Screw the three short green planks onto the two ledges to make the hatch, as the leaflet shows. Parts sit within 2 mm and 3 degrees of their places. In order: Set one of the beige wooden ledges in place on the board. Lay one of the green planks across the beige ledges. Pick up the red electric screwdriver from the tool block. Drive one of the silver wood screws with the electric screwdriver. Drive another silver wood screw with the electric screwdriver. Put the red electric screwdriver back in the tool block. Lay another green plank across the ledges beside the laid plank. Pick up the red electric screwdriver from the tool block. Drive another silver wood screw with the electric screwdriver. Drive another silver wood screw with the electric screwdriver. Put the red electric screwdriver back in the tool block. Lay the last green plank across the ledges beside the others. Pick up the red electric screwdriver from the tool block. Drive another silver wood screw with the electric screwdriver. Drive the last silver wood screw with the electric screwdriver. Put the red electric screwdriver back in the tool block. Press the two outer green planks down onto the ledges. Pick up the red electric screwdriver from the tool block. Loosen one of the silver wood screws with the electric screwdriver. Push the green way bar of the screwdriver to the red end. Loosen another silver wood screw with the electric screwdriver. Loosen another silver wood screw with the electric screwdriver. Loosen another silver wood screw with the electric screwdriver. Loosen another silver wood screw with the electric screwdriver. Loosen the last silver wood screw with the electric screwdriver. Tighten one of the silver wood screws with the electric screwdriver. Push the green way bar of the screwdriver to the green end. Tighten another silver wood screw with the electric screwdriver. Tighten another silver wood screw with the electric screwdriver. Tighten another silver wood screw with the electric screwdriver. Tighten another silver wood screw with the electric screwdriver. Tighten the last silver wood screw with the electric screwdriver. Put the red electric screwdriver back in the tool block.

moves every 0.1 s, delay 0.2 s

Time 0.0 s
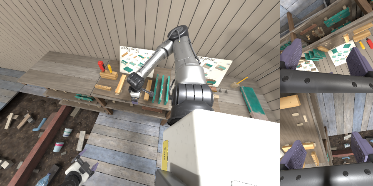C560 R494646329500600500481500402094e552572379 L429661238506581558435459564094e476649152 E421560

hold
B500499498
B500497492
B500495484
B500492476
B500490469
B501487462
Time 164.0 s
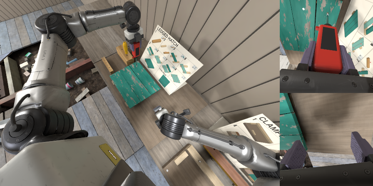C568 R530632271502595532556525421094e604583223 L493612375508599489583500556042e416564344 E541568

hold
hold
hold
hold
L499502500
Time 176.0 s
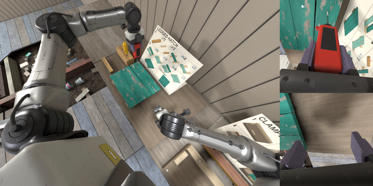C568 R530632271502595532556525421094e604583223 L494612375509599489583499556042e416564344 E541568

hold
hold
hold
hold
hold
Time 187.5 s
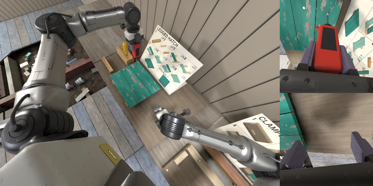C568 R530632270502595531556525421094e604583223 L493612375508599488583500556042e416564344 E541568

L500500500
L500502501
hold
hold
hold
L500502500
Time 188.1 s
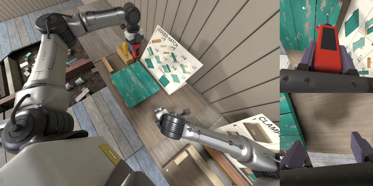C568 R530632270502595531556525421094e604583223 L493613375508599488583500556042e416564344 E541568

L501504499
L500506499
L500508499
hold
L500509498
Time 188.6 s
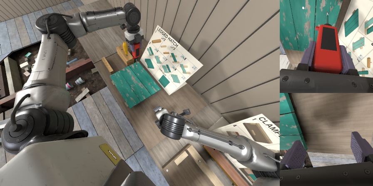C568 R530632271502595532556525421094e604583223 L493613375508599488583500556042e416565344 E541568

hold
L499510498
hold
L500510499
L500510499
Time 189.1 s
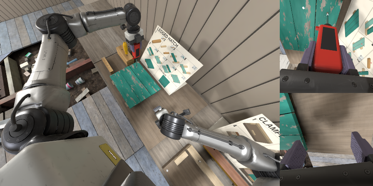C568 R530632271502595532556525421094e604583223 L493613375508599488583500556042e416565344 E541568

hold
L500510498
L500511498
hold
L500511499
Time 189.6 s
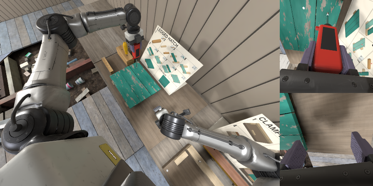C568 R530632271502595532556525421094e604583223 L493613375508599488583501556042e416565344 E541568

hold
hold
L500511498
hold
L500511499
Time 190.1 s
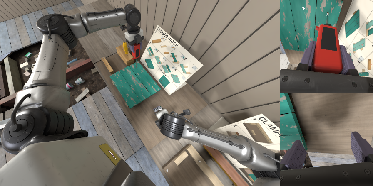C568 R530632271502595532556525421094e604583223 L493614375508599487583501556042e416565344 E541568

L500511499
L500512498
hold
L500512498
hold
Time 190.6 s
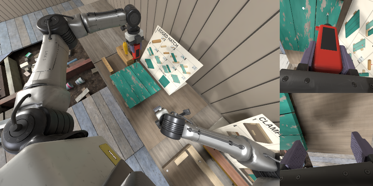C568 R530632271502595532556525421094e604583223 L493614375508599487583501556042e416565344 E541568

L500512499
L500512498
L500512498
L500512498
hold
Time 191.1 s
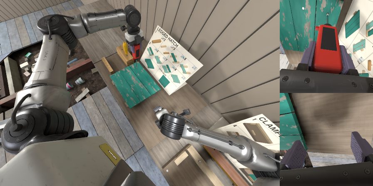C568 R530632271502595532556525421094e604583223 L493615375508599487583501556042e416566344 E541568

hold
hold
hold
hold
hold
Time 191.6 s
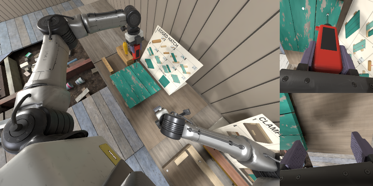C568 R530632271502595532556525421094e604583223 L493615375508599487583501557042e416566344 E541568

hold
hold
L500510498
hold
L500511498
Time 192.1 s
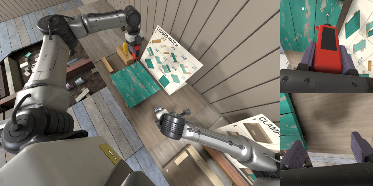C568 R530632271502595532556525421094e604583223 L493615375508599488582501557042e416566344 E541568

hold
hold
L500511498
L500512498
hold
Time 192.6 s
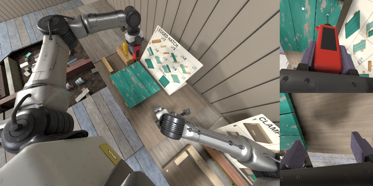C568 R530632271502595532556525421094e604583223 L493616375508599488582501557042e416566344 E541568

L500512498
L500512498
L500513498
hold
L500513498
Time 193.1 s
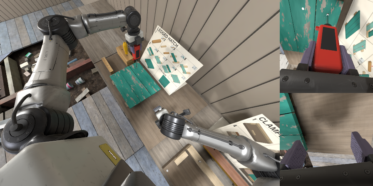C568 R530632271502595532556525421094e604583223 L493616375508599488582501557042e416566344 E541568

hold
L500514498
hold
hold
L500514497
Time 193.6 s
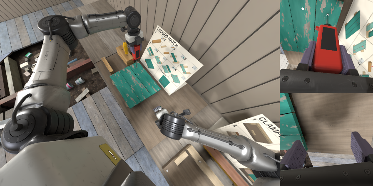C568 R530632271502595532556525421094e604583223 L493616375508599487582501557042e416566344 E541568

hold
L500514498
L500515498
hold
hold
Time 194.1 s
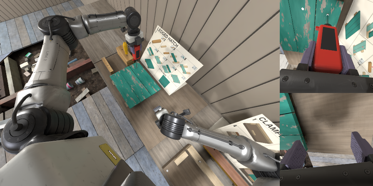C568 R530632271502595532556525421094e604583223 L493617375508599487582501557042e417566344 E541568

L500515497
hold
L500515497
L500515497
L499516497
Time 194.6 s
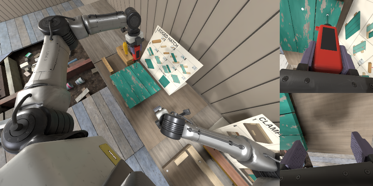C568 R530632271502595532556525421094e604583223 L493617375508599488582501557042e417566344 E541568

hold
L500516498
L500516497
L500516497
hold
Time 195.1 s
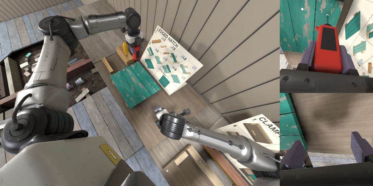C568 R530632271502595532556526421094e604583223 L493617375508599487582501557042e417567344 E541568

hold
hold
hold
hold
hold
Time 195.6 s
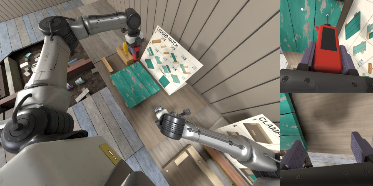C568 R530632271502595532556525421094e604583223 L493618375508599488582501557042e417567344 E541568

hold
hold
hold
L500514497
hold
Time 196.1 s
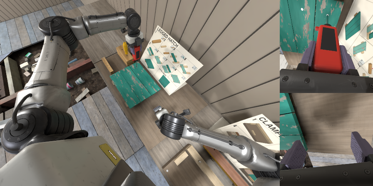C568 R530632271502595532556525421094e604583223 L493618375508599488582501557042e416567344 E541568

hold
hold
L500514497
hold
hold
